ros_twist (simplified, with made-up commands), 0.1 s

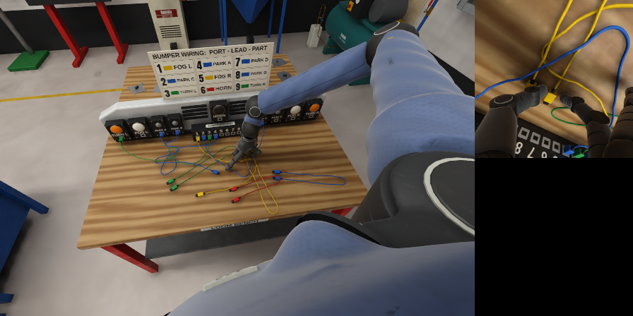R 693 -426 881, 24 -6 -97, -14 99 -9, 75, tips 0 -23 177, 15 126 155, -15 22 178. Base. Head -30 53. Camera 121 -47 1752, 52 -30 -80, -51 -86 0

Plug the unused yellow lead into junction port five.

twist: {linear: {x: 0.000, y: 0.000, z: 0.000}, angular: {x: 0.00, y: 0.00, z: 0.00}}
gripper: {position: 0.075}
thumb: {thumb_x: 0.000, thumb_y: 0.000, thumb_z: 0.000}
index: {index_x: 0.000, index_y: 0.000, index_z: 0.000}
middle: {middle_x: 0.000, middle_y: 0.000, middle_z: 0.000}
cmd_vel: {linear: {x: 0.000, y: 0.000}, angular: {z: 0.00}}
head: {pan: 0.00, tilt: 0.00}
